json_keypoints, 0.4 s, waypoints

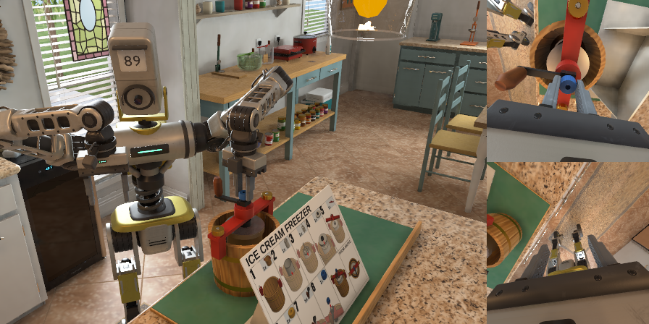R 397 -136 322, 0 0 -100, -9 -100 -1, 69. L 425 201 287, 0 0 -100, 87 50 0, 27. Base. Camera 1357 -123 824, -86 30 -41, 33 94 0
{"right": {"points": [396.3, -136.8, 442.1, 400.6, -91.9, 322.4, 392.5, -180.6, 321.9]}, "left": {"points": [424.5, 201.3, 406.6, 445.0, 213.0, 286.6, 404.4, 189.6, 286.6]}, "base": [0.0, 0.0, 0.000]}

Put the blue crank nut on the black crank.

{"right": {"points": [397.7, -136.0, 441.5, 401.8, -91.5, 321.6, 393.0, -180.1, 321.5]}, "left": {"points": [423.9, 201.7, 400.0, 433.7, 206.7, 280.1, 416.3, 196.7, 280.0]}}
